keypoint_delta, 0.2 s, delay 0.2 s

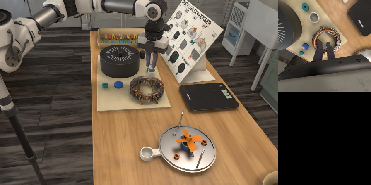R 74 493 794, 0 100 0, 92 0 -40, 15. Base. Camera 632, 3 63 77, 100 -5 0

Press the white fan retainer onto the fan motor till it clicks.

R540497395513500494486500503 B500500500
